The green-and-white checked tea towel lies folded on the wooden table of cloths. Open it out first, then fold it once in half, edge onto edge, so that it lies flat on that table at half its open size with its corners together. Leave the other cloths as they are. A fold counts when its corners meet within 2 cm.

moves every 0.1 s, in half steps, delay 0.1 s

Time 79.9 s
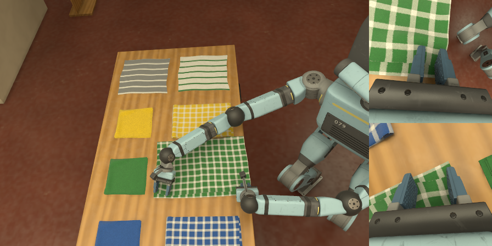C554 R438858406477567430405500530050e531833494 L537858410501567574600500499020e636834376

R496508500500500500490
R498508499500500500500
hold
R498506499500500500509
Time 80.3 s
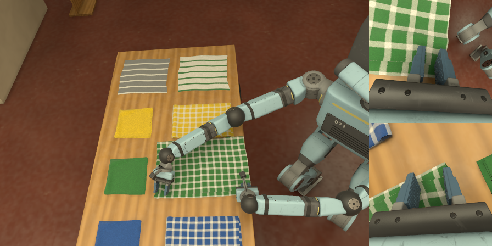C554 R438858406477567429405500531041e531833494 L537858410501567574600500499020e636834376

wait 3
R498508499
hold
hold
R496500498503500499531 L500500500500498500540
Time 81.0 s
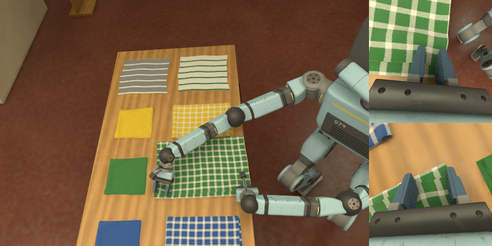C554 R437858406477567429405500531049e531833494 L537858410501567574600500499020e636834376

R496490498 L500490500500498500540
R500474500 L500474496500500500540
R505456503 L500456496500502500540
R512438504 L501440489500500500537
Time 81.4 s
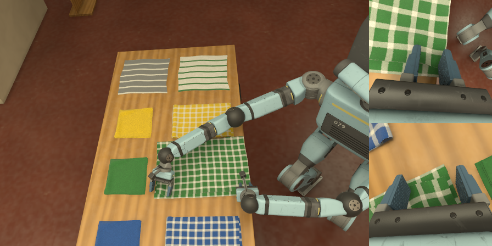C554 R437856406477568430405500531080e531831493 L537856410501567574600500500043e637833375

R515430501500498500500 L500428482
R516424499 L499424479
R517424502503498499500 L499426484
R515436501503496499500 L500438487
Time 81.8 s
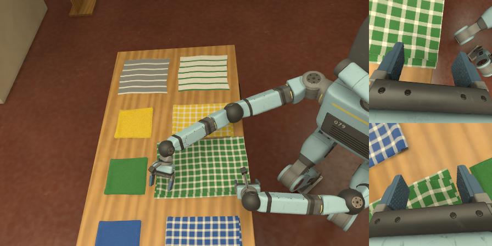C554 R440841406477568430405500530080e530827497 L537841407501567574600500500080e636825375

R512452499 L500452487
R507470499e498484508 L499468488
R506482501 L499482493
L499492497
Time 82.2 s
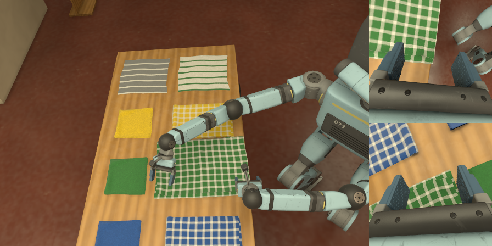C554 R443829406479569430404500529080e529822499 L537829404501567574600500500080e635817376

R500498500 L500498500
hold
hold
hold
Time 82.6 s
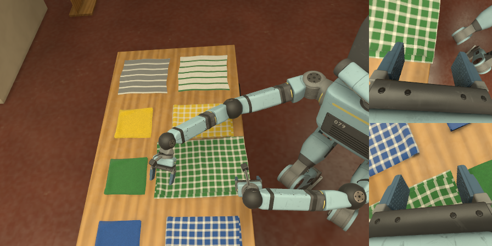C554 R443828406479568430404500529080e529822499 L537828404501567574600500499080e634816376

hold
R500502500
hold
hold
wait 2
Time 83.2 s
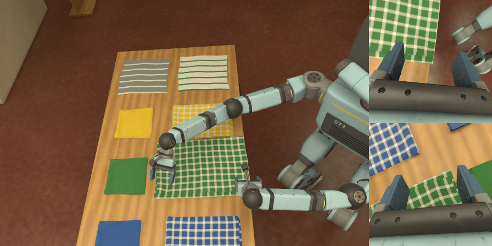C554 R443828406479568430404500529080e529822499 L537828403501567574600500500080e634817376

hold
hold
hold
hold
